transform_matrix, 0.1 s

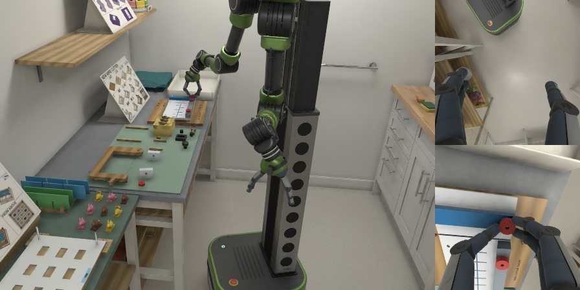R 245 -733 78, -3 -1 -100, -100 2 3, 18, tips 0 -20 145, 12 15 147, -12 14 146. L 137 486 168, 0 -6 -100, -78 62 -4, 126, tips 0 75 145, 12 -74 147, -12 -74 147. Base. Camera 547 1590 949, -17 -87 -46, -98 18 3
right matrix: -0.016 -0.999 -0.030 0.245 -1.000 0.016 -0.008 -0.733 0.008 0.030 -1.000 0.078; gripper: 0.018; thumb: 0.000 -0.020 0.145; index: 0.012 0.015 0.147; middle: -0.012 0.014 0.146
left matrix: -0.622 -0.783 -0.002 0.137 -0.781 0.621 -0.060 0.486 0.048 -0.035 -0.998 0.168; gripper: 0.126; thumb: 0.000 0.075 0.145; index: 0.012 -0.074 0.147; middle: -0.012 -0.074 0.147
base: 0.000 0.000 0.000

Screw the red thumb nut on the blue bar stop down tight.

right matrix: -0.383 -0.923 -0.031 0.244 -0.923 0.384 -0.004 -0.734 0.015 0.027 -1.000 0.078; gripper: 0.003; thumb: 0.000 -0.002 0.139; index: 0.012 0.001 0.141; middle: -0.012 0.004 0.142
left matrix: -0.622 -0.783 -0.002 0.137 -0.781 0.621 -0.059 0.486 0.047 -0.036 -0.998 0.168
